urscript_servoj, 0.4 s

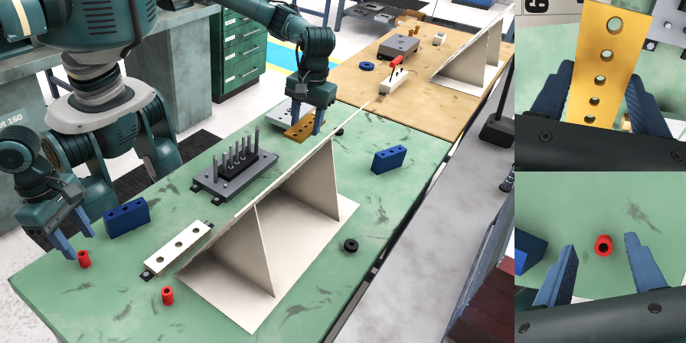R joints 37 88 -69 132 -123 54 31, 323 -324 66, 26 10 -96, 38 -93 1, 46. L joints 58 40 -57 96 -114 103 -43, 481 212 131, 0 0 -100, -100 -1 0, 50. Torso joints 479. Base. Camera 858 -526 644, -44 64 -63, 80 60 5
servoj([0.6399, 1.5403, -1.2019, 2.3098, -2.1540, 0.9371, 0.5377]) # right
rq_move(149) # right
servoj([1.0042, 0.6909, -0.9890, 1.6840, -1.9870, 1.7992, -0.7428]) # left
rq_move(139) # left
set_torso([0.479])
set_base([0.000, 0.000, 0.0000])

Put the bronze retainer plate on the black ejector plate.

servoj([0.6370, 1.5390, -1.2046, 2.3081, -2.1599, 0.9333, 0.5399]) # right
servoj([1.0937, 0.5831, -1.1892, 1.8562, -1.9291, 1.7760, -0.4096]) # left
rq_move(172) # left
set_torso([0.481])
